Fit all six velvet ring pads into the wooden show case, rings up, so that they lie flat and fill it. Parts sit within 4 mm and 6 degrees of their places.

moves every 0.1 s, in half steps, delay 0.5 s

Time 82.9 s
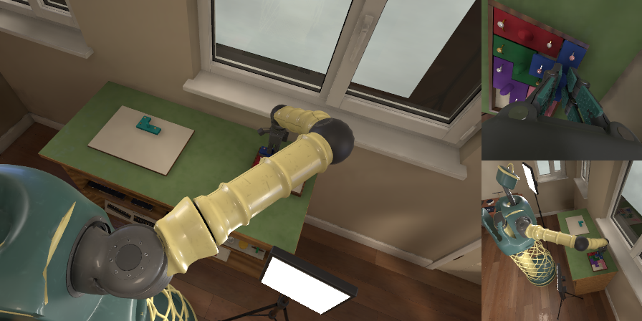C556 R550786457500600500528500596012e561651365

hold
hold
R497496499
hold
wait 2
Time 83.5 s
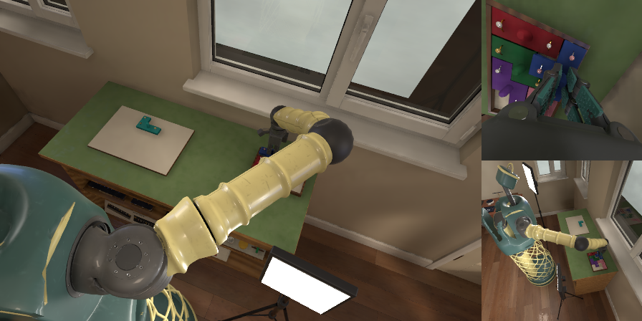C556 R550786457500600500528500596012e561652366

hold
R498504501500498500500
R500508500
R500508500500498500500
R500508500
R500508500
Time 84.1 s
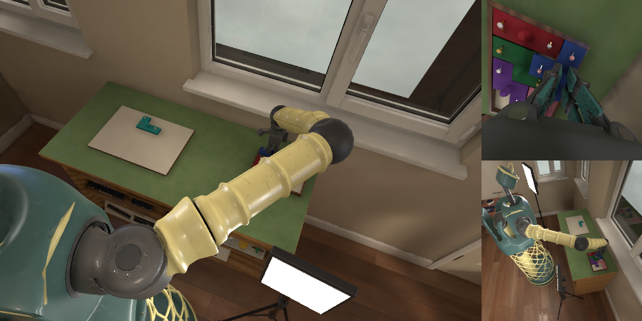C556 R549786457500600500528500596012e561652365

R497508499
R497508499
R497508499
R499510498
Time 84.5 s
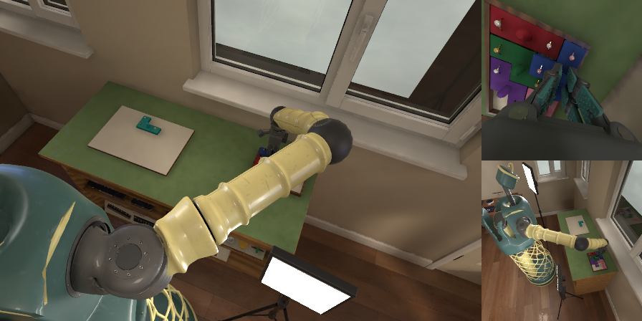C556 R550788457500600500527500596012e561653366

R499510498
R498506501
R498502501
hold
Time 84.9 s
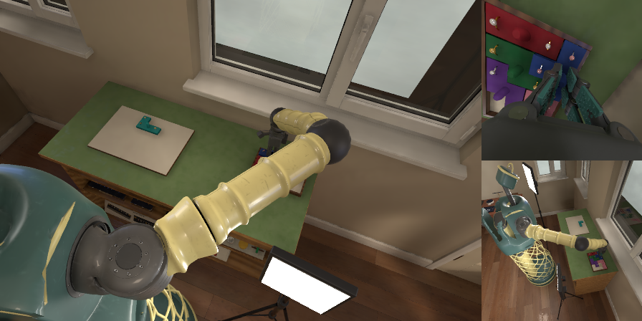C556 R550790457500600500527500596012e560654367

hold
R500500500500500500519
hold
R497498499
